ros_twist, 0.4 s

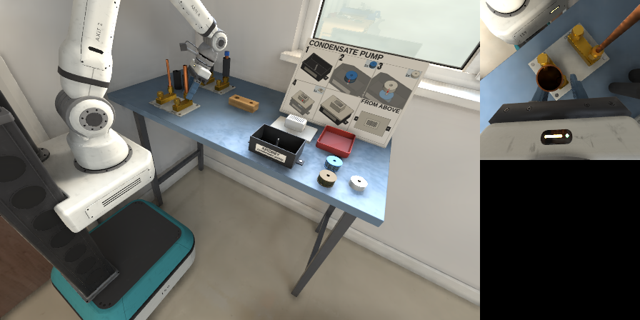R 417 -33 853, -43 26 -87, 54 84 -1, 40. Camera -177 -624 1222, 67 36 -64, 54 -84 9

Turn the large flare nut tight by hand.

twist: {linear: {x: 0.000, y: 0.001, z: 0.000}, angular: {x: 0.00, y: 0.00, z: 0.71}}
gripper: {position: 0.040}
